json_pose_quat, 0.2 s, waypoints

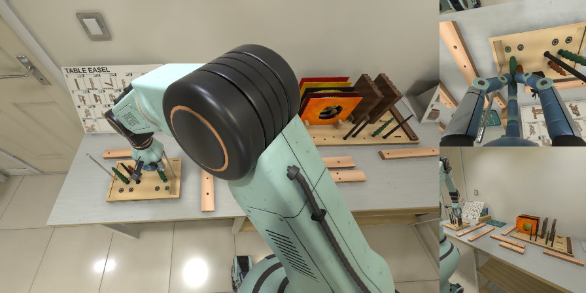R 331 445 154, 0 1 -100, 54 84 0, 6, tips 0 -10 146, 10 6 146, -10 5 146. Base. Camera 40 213 742, 54 3 -84, 5 -100 0
{"arm": {"position": [0.331, 0.445, 0.154], "rotation": [0.003, -0.283, -0.959, -0.004], "gripper": 0.006, "thumb": [0.000, -0.010, 0.146], "index": [0.010, 0.006, 0.146], "middle": [-0.010, 0.005, 0.146]}, "base": [0.000, 0.000, 0.000]}

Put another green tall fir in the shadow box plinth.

{"arm": {"position": [0.331, 0.445, 0.150], "gripper": 0.000, "thumb": [0.000, 0.005, 0.138], "index": [-0.010, -0.003, 0.133], "middle": [0.009, -0.005, 0.133]}}
